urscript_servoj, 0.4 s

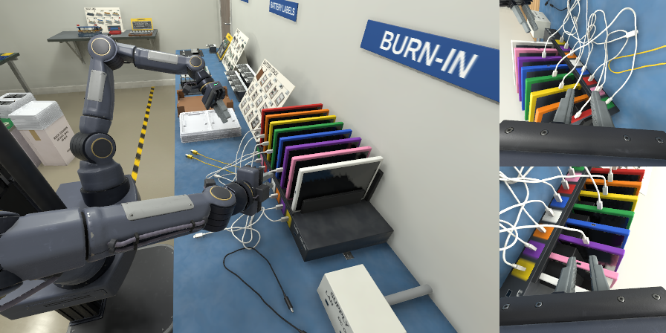R joints 41 27 47 102 47 17 -21, 598 -150 174, 70 61 -37, 13 40 91, 18. L joints 46 24 50 88 11 55 16, 539 188 199, 36 -70 -62, -28 55 -79, 24. Torso joints 401. Base. Camera 432 -585 607, 20 74 -64, 97 -24 1
servoj([0.7156, 0.4737, 0.8135, 1.7780, 0.8260, 0.2928, -0.3583]) # right
rq_move(212) # right
servoj([0.8003, 0.4109, 0.8797, 1.5284, 0.1999, 0.9629, 0.2856]) # left
rq_move(200) # left
set_torso([0.401])
set_base([0.000, 0.000, 0.0000])

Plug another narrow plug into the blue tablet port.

servoj([0.2274, 0.2840, 0.3126, 1.8182, 0.5461, 0.2256, 0.1238]) # right
set_base([0.000, 0.000, -0.0002])
